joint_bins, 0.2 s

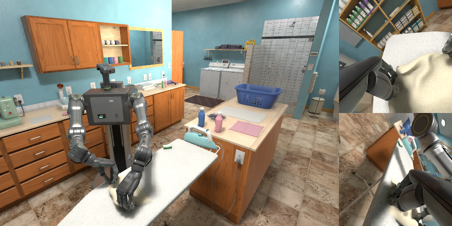R joints 75 -6 35 53 -87 -101, 769 159 900, 31 26 -91, -56 83 5, 0, tips 18 45 149, 26 59 149, 5 59 150, -15 58 145, -33 60 130. L joints 71 23 30 42 -70 -48, 925 276 897, 9 7 -99, -73 68 -2, 0, tips 19 -51 145, 25 -75 148, 5 -63 149, -15 -66 145, -33 -68 130. Torso joints 636. Camera 1574 434 1611, -93 6 -36, 7 100 -1

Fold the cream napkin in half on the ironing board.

128 128 128 128 128 128 0 128 128 128 128 128 128 128 128 128 128 128 128 128 128 128 128 128 128 128 128 128 0 127 127 128 128 128 128 128 128 128 128 128 128 128 129 128 128
